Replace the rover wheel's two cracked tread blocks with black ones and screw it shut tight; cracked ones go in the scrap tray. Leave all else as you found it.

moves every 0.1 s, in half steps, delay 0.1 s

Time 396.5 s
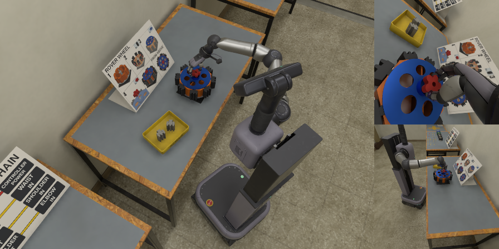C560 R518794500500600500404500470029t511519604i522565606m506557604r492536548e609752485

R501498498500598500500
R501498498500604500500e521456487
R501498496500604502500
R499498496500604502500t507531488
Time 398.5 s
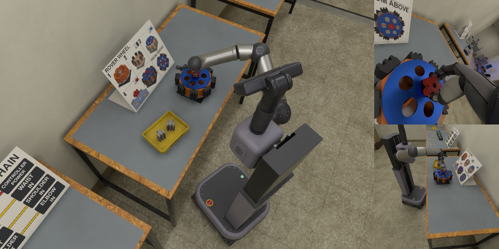C560 R519794500500600500526500597028t505519603i522563605m507557605r492537547e587733476

Rt521533486i495479494
hold
hold
R499496496500498500500t512518496i498489498m499492497
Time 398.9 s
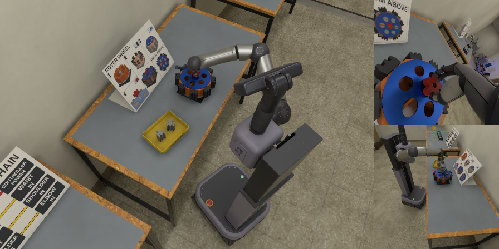C560 R519794500500600500527500596029t505519603i521564605m505557605r492537547e587733476

R499496496500492500500t500501500i501500500m501500500
R499496496500488500500t500499500i501501500m500501500
R499496496500488500500t500498500i500503500m500503500
R499496496500488500500t500497500i500503500m500504500
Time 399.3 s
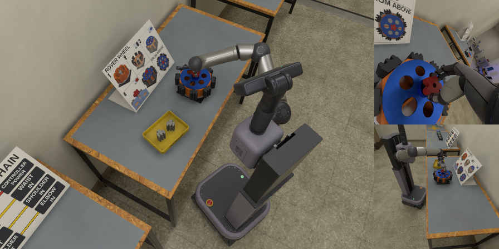C560 R519794500499600500521500598033t504517604i522566605m506559605r492537547e588733476

R500494498500488500500t503491500i499507500m500508500r500499502
R500486498t505484500i499514500m500518500r500499504
R500476498t506479500i499520499m500526499r500499504
R500464498t505484500i499515499m500518500r500499505
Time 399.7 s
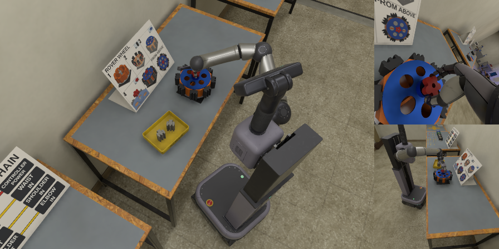C560 R518792500499600500515500599057t508505604i521577606m506573605r492535550e590732476

R501454496i499505499r500499504e507488494
R504434493t502497500i499498500m500501500r500499504e512480491
R510416489e518474488
R518404481e523466484
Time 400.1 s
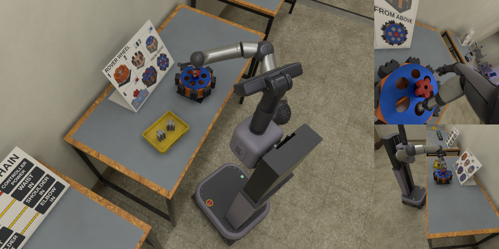C560 R519783499499600500515500599081t512493604i520586605m506586605r492534555e591730475

R524406474e529464483
R524422472e525470484
R521444476
R511468485
